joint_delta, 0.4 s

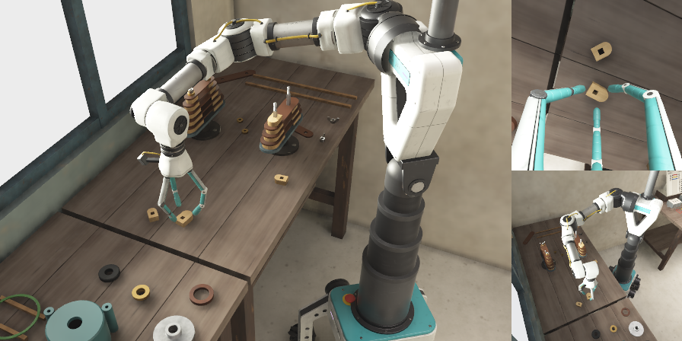R joints 78 32 -87 79 -101 83 3, 578 -101 39, 0 0 -100, -71 -70 0, 52, tips 0 -33 199, 28 16 199, -28 16 200. Torso joints 370. Base. Camera 546 1007 1051, -12 -77 -63, -98 17 -3

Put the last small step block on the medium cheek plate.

R480492493481487477493501t500500500i500500500m500500500 B500500500
